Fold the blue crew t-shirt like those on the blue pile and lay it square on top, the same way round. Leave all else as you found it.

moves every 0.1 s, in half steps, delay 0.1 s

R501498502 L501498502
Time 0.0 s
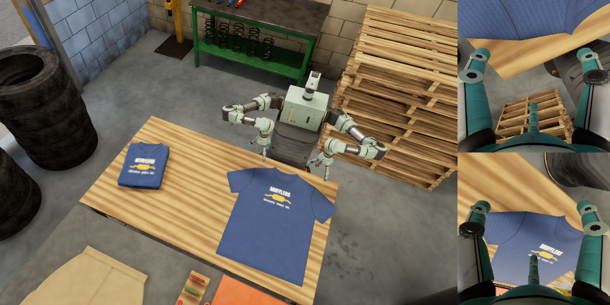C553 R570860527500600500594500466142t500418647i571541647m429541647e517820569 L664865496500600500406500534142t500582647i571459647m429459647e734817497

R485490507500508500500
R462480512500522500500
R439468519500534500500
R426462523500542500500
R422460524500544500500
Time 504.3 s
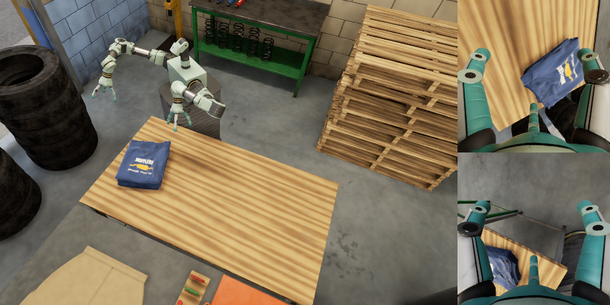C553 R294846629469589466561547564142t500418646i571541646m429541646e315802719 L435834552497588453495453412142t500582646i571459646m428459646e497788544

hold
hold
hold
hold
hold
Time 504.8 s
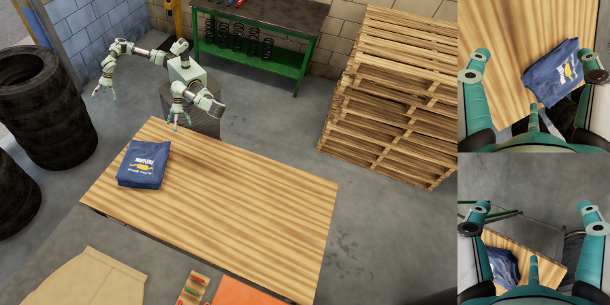C553 R294846629469589466561547564142t500418646i571541646m429541646e315802719 L435834552497588453495453412142t500582646i571459646m428459646e497788544

done
